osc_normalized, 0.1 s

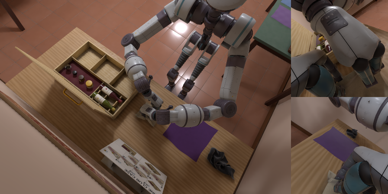R 658 6 916, -1 -1 -100, 1 100 -1, 0, tips 22 46 154, 29 66 155, 6 63 156. L 750 3 915, 0 1 -100, 1 100 1, 0, tips 22 -45 153, 30 -65 154, 6 -62 155. Base. Camera 1156 166 2197, -36 -18 -91, -59 80 8

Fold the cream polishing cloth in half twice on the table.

[-0.003, -0.011, 0.042, 0.000, 0.000, 0.000, 1.00, 0.000, 0.000, 0.000, 0.000, 0.000, 0.000, 0.000, 0.000, 0.000, -0.006, -0.007, 0.042, 0.000, 0.000, 0.000, 1.00, 0.000, 0.000, 0.000, 0.000, 0.000, 0.000, 0.000, 0.000, 0.000, 0.000, 0.000, 0.000]
